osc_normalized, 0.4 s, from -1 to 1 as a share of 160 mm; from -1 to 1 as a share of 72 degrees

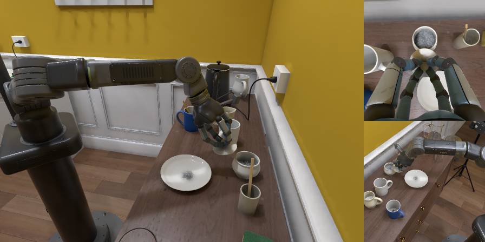R 517 -514 124, 35 -35 -87, -93 -5 -36, 16, tips 0 -17 146, 17 0 146, 1 15 146, -14 0 146. Camera 120 -894 500, 47 73 -50, 84 -54 0

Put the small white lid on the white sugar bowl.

[0.214, -0.239, -0.034, 0.022, 0.014, 0.000, 0.99, 0.000, 0.000, 0.000, -0.001, 0.006, 0.000, 0.000, 0.000, 0.000, 0.000, 0.000, 0.000]
